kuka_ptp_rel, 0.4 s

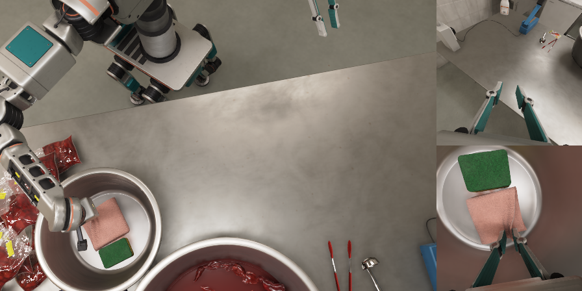R joints 98 94 -90 82 -135 122 -27, 369 -759 58, -11 -2 -99, -45 -89 7, 17. L joints 110 30 -79 97 -135 94 22, 686 93 303, 63 -22 -74, -33 -94 0, 36. Torso joints 240. Camera 748 -588 1219, -14 21 -97, 83 55 0

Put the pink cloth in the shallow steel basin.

R: PTP_REL {A1 -0.37, A2 0.09, A3 -0.38, A4 -0.25, A5 0.73, A6 -1.14, A7 0.39}
R: GRIP(9.1)
